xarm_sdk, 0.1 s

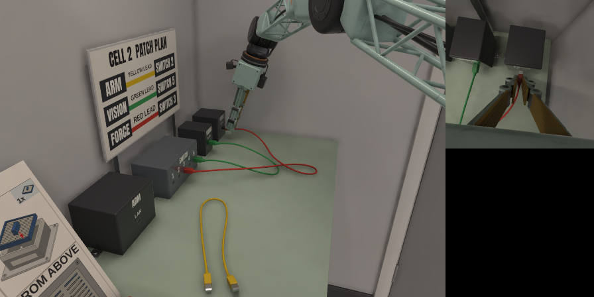R 701 -935 63, 31 0 -95, -1 -100 0, 13. Base. Camera 367 200 525, 28 -86 -43, -95 -31 0
arm.set_servo_cartesian([701.5, -934.8, 63.2, 179.9, -17.9, -0.4])
arm.set_gripper_position(64)
base.move(0.0, 0.0, 0.0)

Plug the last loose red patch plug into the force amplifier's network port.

arm.set_servo_cartesian([710.1, -935.0, 62.5, 179.9, -18.1, -0.4])
arm.set_gripper_position(35)
